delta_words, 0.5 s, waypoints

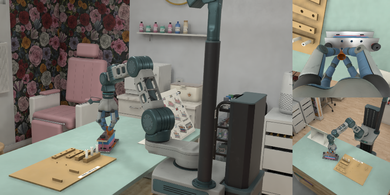R -190 550 1889, 0 100 -1, 80 1 60, 20, tips 0 -19 156, 20 0 157, 0 20 156, -19 0 157. Base. Camera 1522, 1 20 98, 100 -3 0

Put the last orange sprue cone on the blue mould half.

R down 2 away 1 tipaway 1 close 15t500508496i486500493m500487494r514500493 B500500500
